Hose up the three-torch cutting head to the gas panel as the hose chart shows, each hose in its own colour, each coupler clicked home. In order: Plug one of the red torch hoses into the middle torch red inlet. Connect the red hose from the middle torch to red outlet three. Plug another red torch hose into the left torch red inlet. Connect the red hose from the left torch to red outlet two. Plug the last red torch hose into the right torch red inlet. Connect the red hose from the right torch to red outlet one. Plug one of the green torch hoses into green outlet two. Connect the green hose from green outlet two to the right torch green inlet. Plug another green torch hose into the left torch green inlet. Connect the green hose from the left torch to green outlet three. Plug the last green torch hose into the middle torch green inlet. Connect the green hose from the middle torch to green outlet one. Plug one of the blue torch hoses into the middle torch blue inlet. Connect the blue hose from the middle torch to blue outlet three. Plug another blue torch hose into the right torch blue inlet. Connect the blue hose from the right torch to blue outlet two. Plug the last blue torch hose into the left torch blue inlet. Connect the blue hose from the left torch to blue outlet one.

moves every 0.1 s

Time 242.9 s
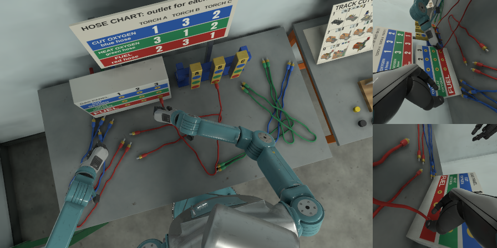C579 R476787318496579561400498495010t515529624i515565625m507544574e571761276 L414757272451578539438500422009t515470624i515436625m506456574e401713167

R552476495500503500500 L537531530500478498500
R562479499500504499500 L540533531501477498500
R567480500500504499500 L541534530501477498500e517562573
R567481499500504499500 L541535529500478498500
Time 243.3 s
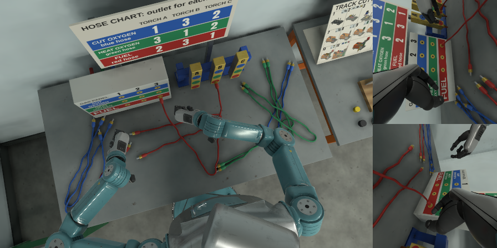C579 R500778317499579562400498500010t515529624i515565625m507544574e592762279 L430770284445580522466502406009t515470624i515436625m506456574e403739195

R566483501500504499500 L542537529500478498500
R565484503500504499500 L541540528500478498500
R565483503500504499500 L539541527500479498500
R566482503501504499500 L531539523500479498500
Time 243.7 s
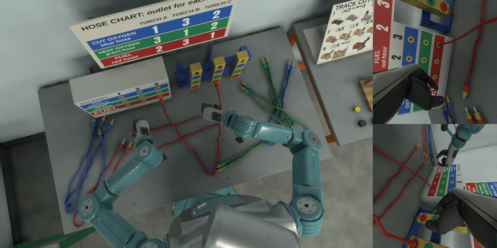C579 R524771318502578562400498505010t515529624i515565625m507544574e615758276 L444784294443582506494503400009t515470624i515436625m506456574e420758219

R568481504500504499500 L521536517501479499500
R568482505500504499500 L511529510501483499500
R566483505500504499500 L504521505500489499500
R565483504501504500500 L500513502500494500500
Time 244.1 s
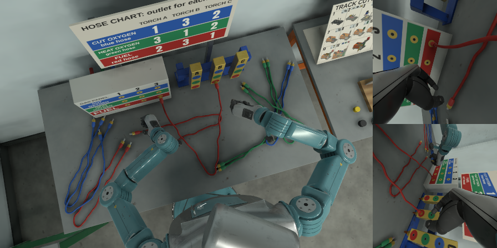C579 R556763320506578563401499511010t515529624i515565625m507544574e640747266 L452798300446584491522504403009t515470624i515436625m506456574e434766227

R565483504501504500500
R565483504500504499500
R563484503500504499500
R557486503500503499500
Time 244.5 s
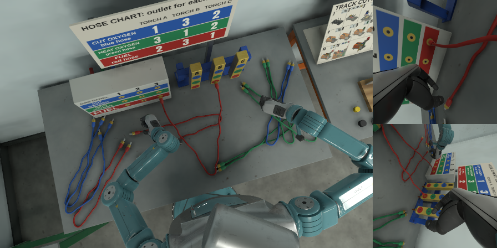C579 R583756321510577563401500516010t515529624i515565625m507544574e660723247 L452800300446583490524504403009t515470624i515436625m506456574e435766227

R549488503500503499500e511436462
R538491504501503500500
R525494503501503500500
R513497501
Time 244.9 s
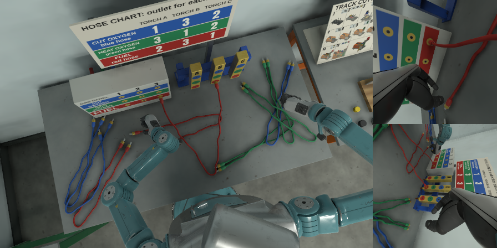C579 R598752322512576563402500520010t515529624i515565625m507544574e663703235 L452800300446583490524504403009t515470624i515436625m506456574e435766227

R505498500
hold
hold
L496508497e495499496
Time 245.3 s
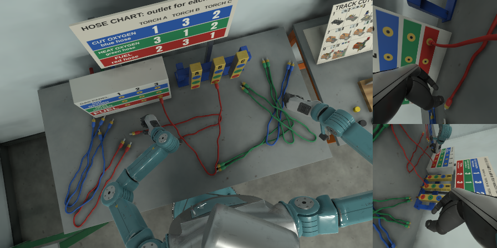C579 R601751322513576563402500521010t515529624i515565625m507544574e663702234 L452800300446583490524504403009t515470624i515436625m506456574e435766227

L492517495
L492524496500500499500
L495525497
L498519498
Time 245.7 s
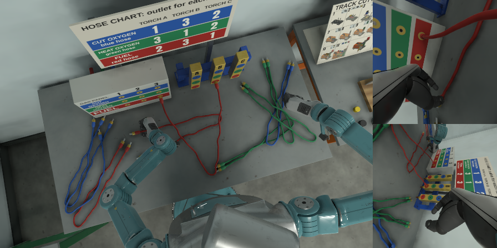C579 R600751322513576563402500521010t515529624i515565625m507544574e663702234 L449808298446584490524504403009t515470624i515436625m506456574e433768224

L499512499
L500505500
Lt501500500
L499502499t502498500i500501500
Lt502496500i501504500
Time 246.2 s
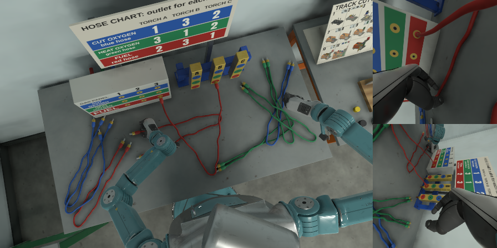C579 R601751322513576563402500521010t515529624i515565625m507544574e663702234 L449811298446584490524504403009t513470624i515436625m506456574e433769223

hold
L499502500i500504500
Lt502496500i500504500
hold
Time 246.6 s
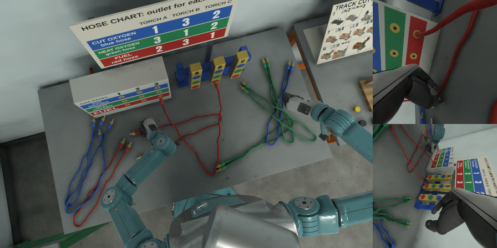C579 R601751322513576563402500521010t515529624i515565625m507544574e663702234 L449811298446584490524504403005t513468624i516441625m506456574e433769223

Lt502496500i501504500
Lt502496500i501505500
Lt502496500
Lt501496500i500506500
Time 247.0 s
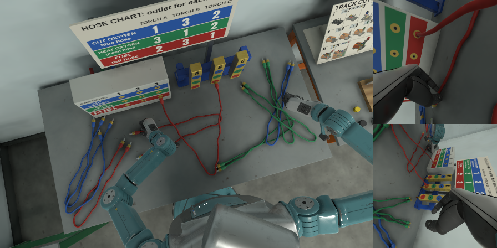C579 R601751322513576563402500521010t515529624i515565625m507544574e663702234 L449811298446584491524505403000t514464624i516443626m506456574e433769223

Lt501496500i501507499
Lt501495500i501507499
Lt501497500i501504499
Lt502487496i503516495m500500499
